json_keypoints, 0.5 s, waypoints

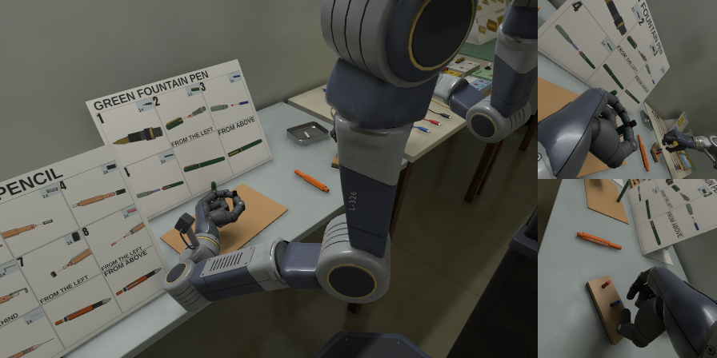R 443 -270 49, 1 0 -100, 50 87 0, 7, tips 17 31 106, 18 63 108, 7 43 74, -10 40 66, -21 39 60. L 408 158 98, 3 -100 5, -99 -3 11, 0, tips 18 -35 106, 19 -55 108, 6 -45 63, -10 -43 57, -20 -38 54. Base. Camera -101 520 611, 60 -53 -60, -66 -75 0
{"right": {"points": [442.2, -269.8, 169.2, 436.3, -281.8, 49.1, 450.0, -258.0, 49.2], "thumb": [17.2, 30.7, 106.3], "index": [18.1, 63.2, 108.0], "middle": [6.6, 43.1, 73.7], "ring": [-9.9, 40.2, 65.9], "little": [-21.1, 38.9, 59.8]}, "left": {"points": [404.1, 277.4, 91.9, 398.2, 157.3, 99.5, 418.3, 157.9, 97.3], "thumb": [18.1, -35.0, 106.0], "index": [19.3, -55.4, 108.3], "middle": [6.4, -44.9, 62.9], "ring": [-9.8, -42.8, 56.8], "little": [-20.1, -38.1, 54.0]}, "base": [0.0, 0.0, 0.000]}

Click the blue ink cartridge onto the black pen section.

{"right": {"points": [437.5, -263.5, 170.5, 430.6, -274.8, 50.4, 444.3, -251.0, 50.5], "thumb": [17.3, 31.2, 105.9], "index": [18.0, 63.2, 108.0], "middle": [6.6, 43.1, 73.8], "ring": [-9.9, 40.4, 65.3], "little": [-20.8, 38.9, 59.8]}, "left": {"points": [404.0, 277.4, 91.8, 398.2, 157.4, 99.5, 418.1, 158.0, 97.4], "thumb": [19.7, -53.8, 95.5], "index": [22.3, -38.5, 95.7], "middle": [6.4, -45.0, 63.5], "ring": [-10.2, -42.3, 56.7], "little": [-19.3, -38.1, 54.4]}, "base": [-0.2, -0.2, 0.000]}
